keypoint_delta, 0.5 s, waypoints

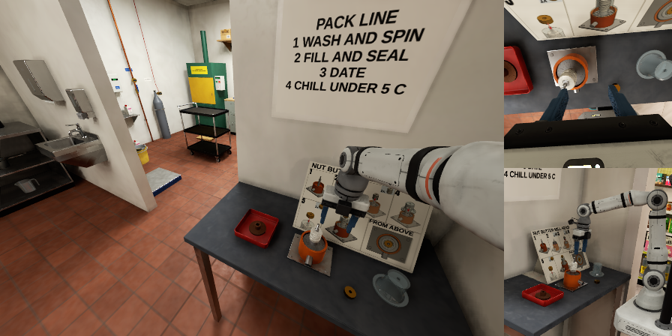R 263 419 367, 0 100 0, 88 0 -47, 65. Base. Camera 609, 0 51 86, 100 0 0

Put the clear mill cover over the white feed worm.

R654547413492501502506501495 B500500500
